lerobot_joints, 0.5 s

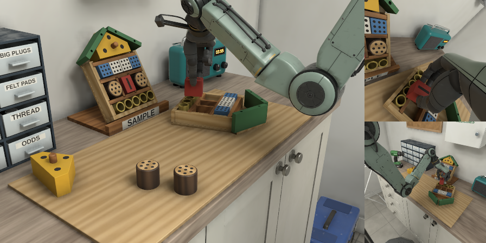R joints -8 17 109 -34 -105 50, 614 -26 142, 0 1 -100, 54 -84 -1, 32, tips 19 29 148, 31 81 150, 8 81 150, -13 52 67. Torso joints 776. Base. Camera -59 805 469, 60 -69 -40, -76 -65 0
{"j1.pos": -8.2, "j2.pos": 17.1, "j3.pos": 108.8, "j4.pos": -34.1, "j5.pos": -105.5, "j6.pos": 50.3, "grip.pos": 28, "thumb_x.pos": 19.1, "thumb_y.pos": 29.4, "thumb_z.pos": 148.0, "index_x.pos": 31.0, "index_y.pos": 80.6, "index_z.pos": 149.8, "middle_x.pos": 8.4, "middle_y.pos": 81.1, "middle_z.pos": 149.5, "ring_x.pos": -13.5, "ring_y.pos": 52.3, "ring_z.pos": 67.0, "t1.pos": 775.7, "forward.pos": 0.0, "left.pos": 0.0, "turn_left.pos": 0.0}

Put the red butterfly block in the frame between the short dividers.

{"j1.pos": -4.2, "j2.pos": 15.1, "j3.pos": 106.1, "j4.pos": -35.8, "j5.pos": -104.4, "j6.pos": 56.5, "grip.pos": 15, "thumb_x.pos": 21.2, "thumb_y.pos": 51.4, "thumb_z.pos": 142.1, "index_x.pos": 28.9, "index_y.pos": 68.9, "index_z.pos": 146.8, "middle_x.pos": 7.8, "middle_y.pos": 71.2, "middle_z.pos": 146.3, "ring_x.pos": -13.4, "ring_y.pos": 52.3, "ring_z.pos": 66.9, "t1.pos": 775.7, "forward.pos": 0.2, "left.pos": 0.0, "turn_left.pos": 0.0}
